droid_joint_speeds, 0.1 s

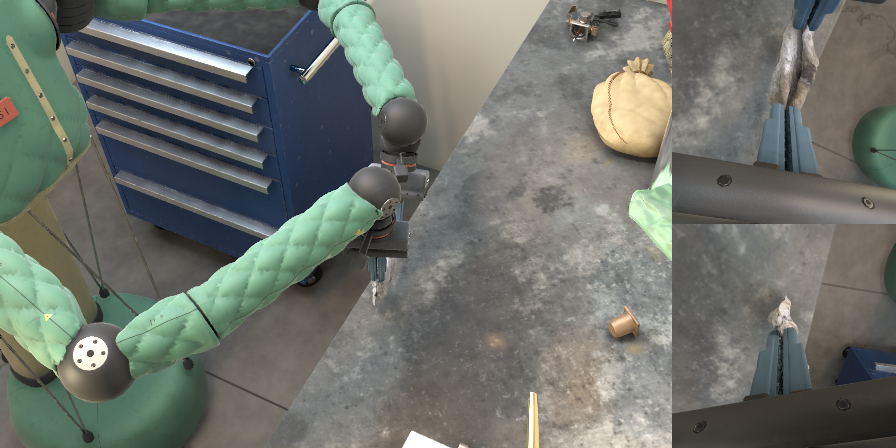R joints 72 14 -76 83 71 -97 134, 830 106 89, 0 -1 -100, -93 -37 0, 2. L joints 65 52 -70 101 91 -65 -33, 810 203 93, 13 -52 -85, -97 -24 0, 3. Torso joints 707. Camera 1302 -731 1310, -37 56 -75, 87 48 -7

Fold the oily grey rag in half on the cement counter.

[0.00, 0.00, 0.00, 0.01, 0.00, -0.01, 0.01, 1.00, 0.00, 0.00, 0.00, 0.01, 0.00, 0.00, 0.00, 0.96, 0.000]
